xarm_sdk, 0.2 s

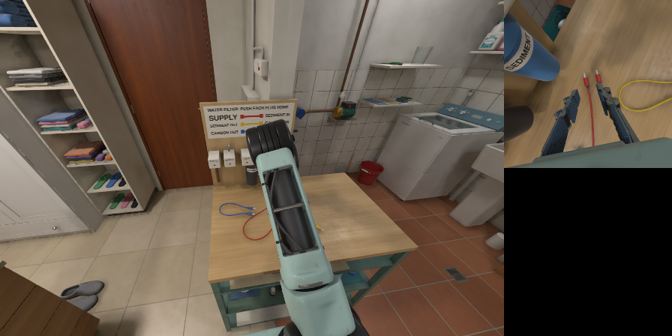R 672 -141 109, 28 -34 -90, -77 -63 0, 40. Base. Head -9 35. Camera 7 122 743, 81 -12 -58, -15 -99 0
arm.set_servo_cartesian([671.8, -141.0, 109.2, -179.9, -26.0, -50.6])
arm.set_gripper_position(245)
base.move(0.0, 0.0, 0.0)
head.move(-8.6, 35.5)

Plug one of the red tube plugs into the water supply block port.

arm.set_servo_cartesian([682.2, -145.6, 82.2, -179.9, -26.0, -50.6])
arm.set_gripper_position(190)
base.move(-0.2, 0.0, 0.0)
head.move(-8.6, 35.4)
